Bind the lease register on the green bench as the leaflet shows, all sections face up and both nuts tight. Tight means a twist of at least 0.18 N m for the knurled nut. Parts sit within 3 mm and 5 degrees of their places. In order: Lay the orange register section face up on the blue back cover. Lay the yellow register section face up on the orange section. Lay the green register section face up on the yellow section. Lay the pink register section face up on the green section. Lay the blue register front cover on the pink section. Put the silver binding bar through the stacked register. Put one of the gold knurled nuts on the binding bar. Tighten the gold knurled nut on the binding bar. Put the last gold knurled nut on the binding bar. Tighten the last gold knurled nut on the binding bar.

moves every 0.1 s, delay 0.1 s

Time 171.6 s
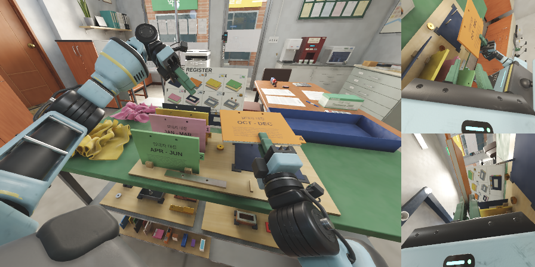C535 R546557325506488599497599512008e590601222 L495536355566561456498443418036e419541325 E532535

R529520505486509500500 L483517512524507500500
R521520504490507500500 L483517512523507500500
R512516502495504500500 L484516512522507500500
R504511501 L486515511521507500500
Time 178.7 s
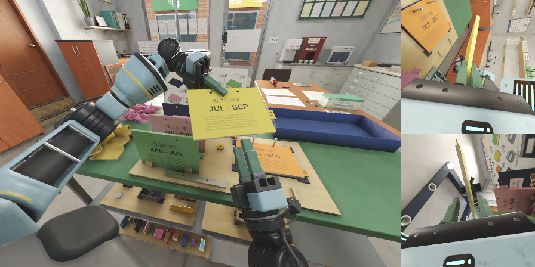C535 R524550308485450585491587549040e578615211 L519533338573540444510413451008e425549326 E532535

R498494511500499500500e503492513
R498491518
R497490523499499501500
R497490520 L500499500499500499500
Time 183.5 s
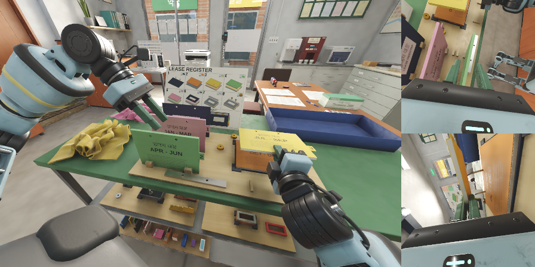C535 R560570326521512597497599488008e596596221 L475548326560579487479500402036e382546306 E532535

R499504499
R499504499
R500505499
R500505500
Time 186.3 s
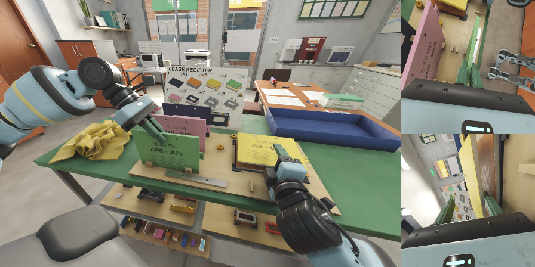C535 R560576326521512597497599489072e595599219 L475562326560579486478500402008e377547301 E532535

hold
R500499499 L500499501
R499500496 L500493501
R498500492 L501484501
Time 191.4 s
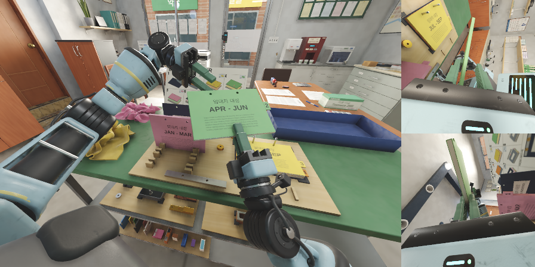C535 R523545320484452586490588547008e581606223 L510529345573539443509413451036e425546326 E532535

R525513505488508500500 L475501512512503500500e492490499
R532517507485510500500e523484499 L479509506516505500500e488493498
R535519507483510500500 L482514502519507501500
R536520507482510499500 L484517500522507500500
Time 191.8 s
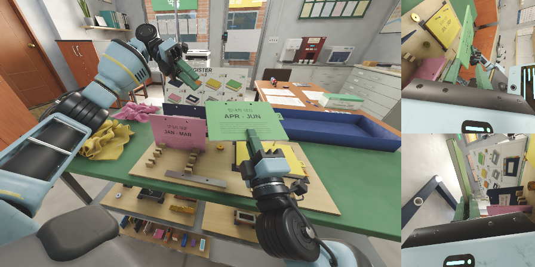C535 R535552322496471596495596529008e588602223 L498529351569550448504425434036e422542326 E532535

R536521506483511499500 L484519500522507500500
R535520505483511500500 L483518500522507500500
R534520505484510500500 L484517500522507500500
R530520504486509500500 L485517501522507500500
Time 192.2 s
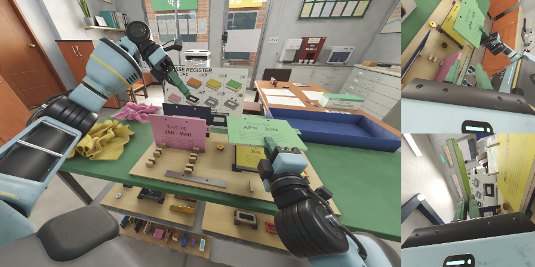C535 R549560324510495599498600506008e596595222 L492536351565563458497447415036e414544324 E532535

R522519503490507500500 L485517501522507500500
R514517502493504500500 L484517501522507501500
R507513501497502500500 L485515501520507500500
R502509500 L487513500518507500500
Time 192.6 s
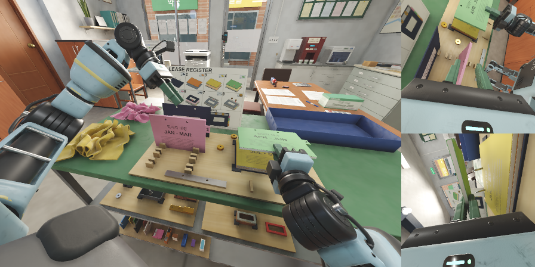C535 R559569326520512597497599488008e598593222 L484544352561576477486482403036e405547321 E532535

L490510500514505500500e482500491
R500501500 L493506500509503500500
L497503500504501500500
hold
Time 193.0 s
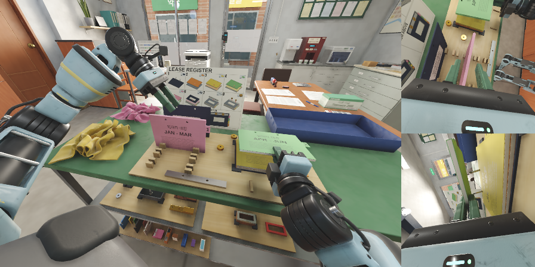C535 R560571326520512597497599488008e598594221 L481548352560579487480499402036e398548317 E532535

hold
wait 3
R499499499
hold
hold
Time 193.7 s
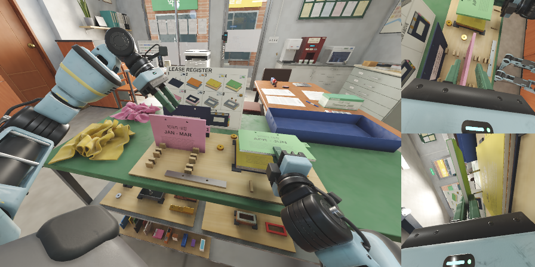C535 R559571326520512597497599488008e598594221 L480548352560579487480500402036e397548317 E532535

R500499500
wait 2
R500500501
R501501502
R501502502
R502503502
R501504501
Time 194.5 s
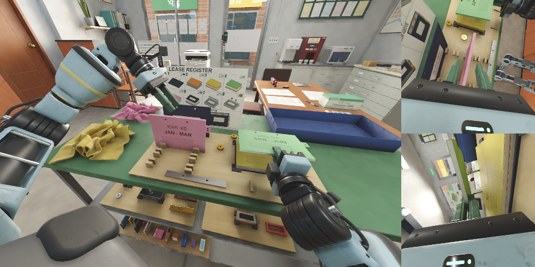C535 R560572326520512597497599488008e598594221 L480548352560579487480500402036e397548317 E532535

R501504501
R500504500
R500505500e501500499
R500506499
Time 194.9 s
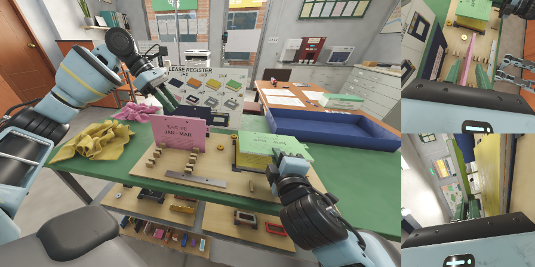C535 R560573327520512597497599488008e597595220 L480548352560579487480500402036e397548317 E532535

R500507500
R500507500
R500500500499500500500
R500499500498500500500
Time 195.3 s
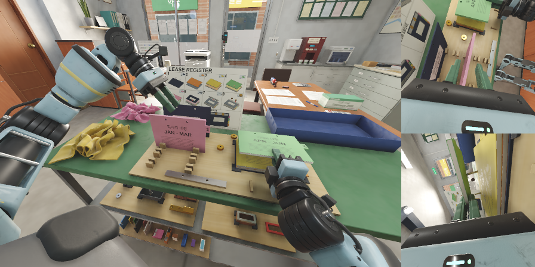C535 R560574327520509598498600491008e598596219 L480548352560579487480500402036e397548317 E532535

hold
hold
R500501500
hold
R500501500498500500500
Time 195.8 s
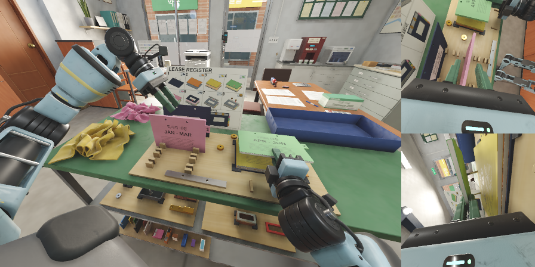C535 R560574327520510597498599490008e598595220 L480548352560579487480500402036e397548317 E532535

R500500499
R500498499
R500497499
R500494499
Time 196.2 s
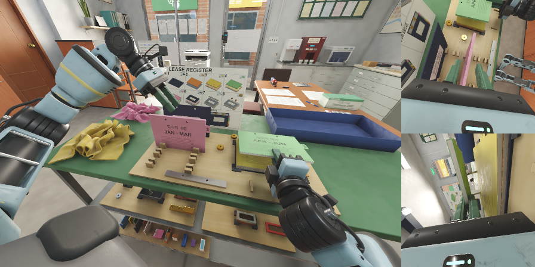C535 R560574327520512597498599488008e598595220 L480548352560579487480500402036e397548317 E532535

R499497499
R500501500
R500504500
R500505500
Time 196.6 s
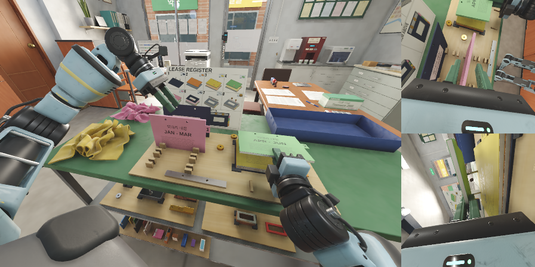C535 R560573326520512597498599488008e598595220 L480548352560579487480500402036e397548317 E532535

R500505500
R500505500
R500504499
R500503499
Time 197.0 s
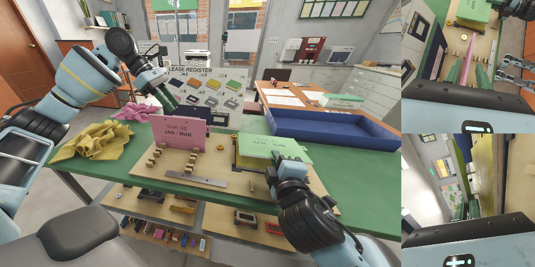C535 R560576326520512597498599488008e598596219 L480548352560579487480500402036e397548317 E532535

R500502500
hold
hold
hold
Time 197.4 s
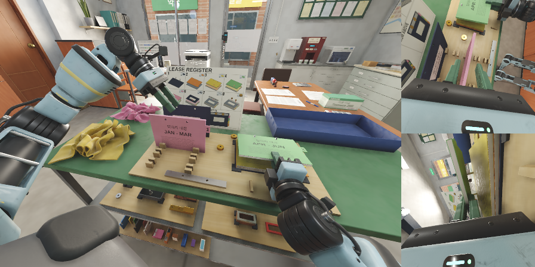C535 R560577326520512597498599488008e598596219 L480548352560579487480500402036e397548317 E532535

L500504500
L500509500
L500516499
L501520499
L501523500
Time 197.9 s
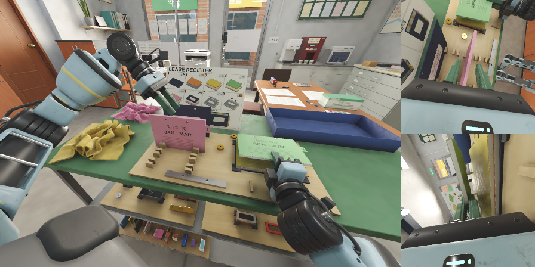C535 R560577326520512597498599488008e598596219 L480551352560579487480500402036e396549316 E532535

L501522500
L500517500
R500500500500500500540 L500511499500500500464
R500500500500500500540 L500505499
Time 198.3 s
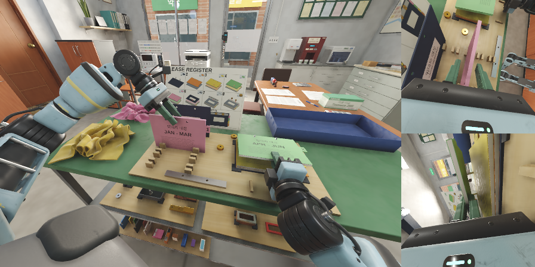C535 R560577326520512597498599488008e598596219 L481561352560579487480500402036e393552314 E532535

R500499500501501500540
R500499499501500500533
hold
R500500500500500500500
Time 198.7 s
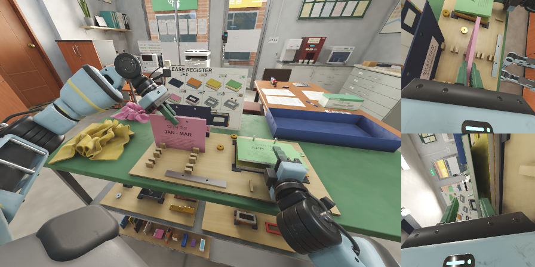C535 R560577326521512597498599488054e597597219 L481563351560579487479500402008e393552314 E532535

L500499501
R499500497 L500493501
R498500492 L500484501
R497499486 L503471501499498500500
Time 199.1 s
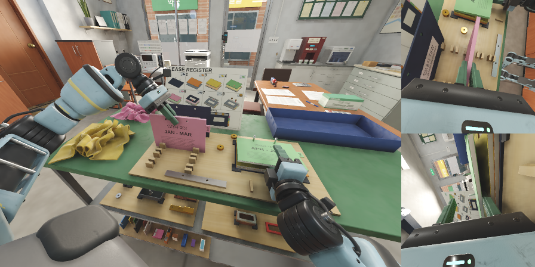C535 R560577326521512597498599488058e597597218 L481562351560579486478499402008e394552314 E532535

R496498482 L507464500496497499500
R493494483 L514463498491495499500e522488512
R490488486502499500503 L520468496486495500500e527487513
R485483490506497500500 L526474495481494500500e530488513
